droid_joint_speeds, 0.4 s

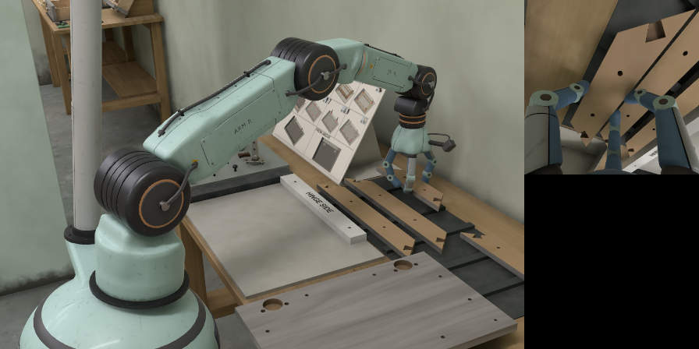R joints -16 56 48 -3 67 -162, 630 190 37, 0 0 -100, -100 1 0, 47, tips 0 -43 147, 17 18 143, -20 18 143. Torso joints 255. Base. Camera -208 -932 699, 35 84 -41, 91 -41 -5

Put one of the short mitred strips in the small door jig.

[-0.06, -0.45, 0.78, -0.02, -0.32, 0.18, 0.77, 0.000, 0.000, 0.000, 0.000, -0.003, 0.002, -0.004, -0.003, 0.002, 0.000, 0.000, 0.000, 0.000]
